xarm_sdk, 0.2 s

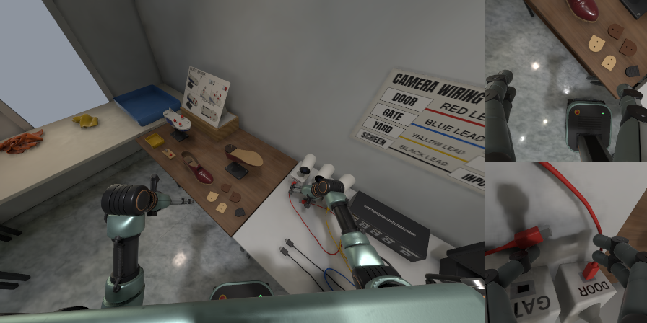R 537 -323 28, 39 19 -90, 40 84 35, 65, tips 0 -41 141, 12 41 143, -12 41 143. L 421 249 235, 42 0 -91, 0 -100 0, 126, tips 0 75 145, 12 -74 147, -12 -74 147. Base. Camera 131 -5 786, 65 -4 -76, -6 -100 0
right.set_servo_cartesian([536.6, -322.6, 28.3, 158.7, 14.3, 149.0])
right.set_gripper_position(439)
right.move_thumb(0.0, -41.4, 141.4)
right.move_index(11.5, 40.6, 142.8)
right.move_middle(-11.5, 41.0, 142.8)
left.set_servo_cartesian([421.3, 249.0, 234.8, 179.9, -24.9, 0.0])
left.set_gripper_position(850)
left.move_thumb(0.0, 75.1, 145.4)
left.move_index(11.5, -74.0, 146.6)
left.move_middle(-11.5, -74.0, 146.6)
base.move(0.0, 0.0, 0.0)

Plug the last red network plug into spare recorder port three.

right.set_servo_cartesian([520.9, -312.8, 28.3, 158.5, 14.2, 148.9])
right.set_gripper_position(440)
right.move_thumb(0.0, -42.3, 141.0)
right.move_index(11.5, 40.5, 142.8)
right.move_middle(-11.5, 40.5, 142.2)
left.set_servo_cartesian([421.4, 248.9, 234.9, 179.9, -24.9, 0.0])
left.move_index(11.5, -74.1, 146.5)
left.move_middle(-11.5, -74.1, 146.5)
base.move(0.1, 0.0, 0.0)
